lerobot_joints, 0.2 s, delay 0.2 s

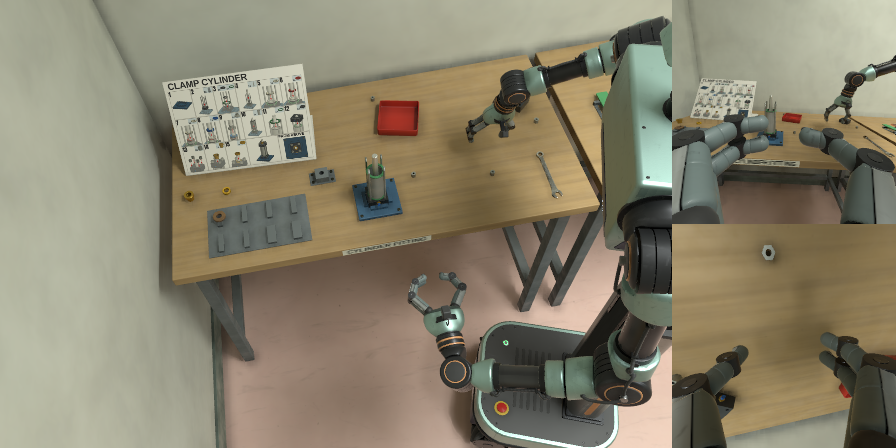R joints -30 49 101 35 -57 -4, 323 -485 928, 21 -12 -97, 93 33 16, 79, tips 0 -49 145, 12 47 147, -12 48 147. L joints -11 11 83 114 -73 -20, 421 94 1080, 37 -92 11, -93 -37 0, 29, tips 0 24 129, 12 -23 131, -12 -23 131. Torso joints 943. Base. Camera 395 754 2317, 19 -52 -84, -97 -21 -9
{"right_j1.pos": -30.3, "right_j2.pos": 49.3, "right_j3.pos": 101.4, "right_j4.pos": 34.5, "right_j5.pos": -57.2, "right_j6.pos": -4.4, "right_grip.pos": 63, "right_thumb_x.pos": 0.0, "right_thumb_y.pos": -48.9, "right_thumb_z.pos": 145.4, "right_index_x.pos": 11.5, "right_index_y.pos": 47.5, "right_index_z.pos": 146.6, "right_middle_x.pos": -11.5, "right_middle_y.pos": 47.7, "right_middle_z.pos": 146.7, "left_j1.pos": -10.6, "left_j2.pos": 10.9, "left_j3.pos": 83.3, "left_j4.pos": 113.5, "left_j5.pos": -72.6, "left_j6.pos": -20.1, "left_grip.pos": 23, "left_thumb_x.pos": 0.0, "left_thumb_y.pos": 23.5, "left_thumb_z.pos": 129.2, "left_index_x.pos": 11.5, "left_index_y.pos": -23.0, "left_index_z.pos": 130.6, "left_middle_x.pos": -11.5, "left_middle_y.pos": -22.7, "left_middle_z.pos": 130.5, "t1.pos": 942.8, "forward.pos": 0.0, "left.pos": 0.0, "turn_left.pos": 0.0}

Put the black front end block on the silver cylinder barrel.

{"right_j1.pos": -31.3, "right_j2.pos": 57.6, "right_j3.pos": 91.7, "right_j4.pos": 49.3, "right_j5.pos": -52.5, "right_j6.pos": 2.2, "right_grip.pos": 63, "right_thumb_x.pos": 0.0, "right_thumb_y.pos": -49.1, "right_thumb_z.pos": 145.4, "right_index_x.pos": 11.5, "right_index_y.pos": 47.8, "right_index_z.pos": 146.5, "right_middle_x.pos": -11.5, "right_middle_y.pos": 47.6, "right_middle_z.pos": 146.7, "left_j1.pos": -10.6, "left_j2.pos": 10.9, "left_j3.pos": 83.3, "left_j4.pos": 113.5, "left_j5.pos": -72.6, "left_j6.pos": -20.1, "left_grip.pos": 23, "left_thumb_x.pos": 0.0, "left_thumb_y.pos": 23.6, "left_thumb_z.pos": 129.2, "left_index_x.pos": 11.5, "left_index_y.pos": -22.4, "left_index_z.pos": 130.8, "left_middle_x.pos": -11.5, "left_middle_y.pos": -22.6, "left_middle_z.pos": 130.1, "t1.pos": 942.8, "forward.pos": -0.1, "left.pos": 0.0, "turn_left.pos": 0.0}
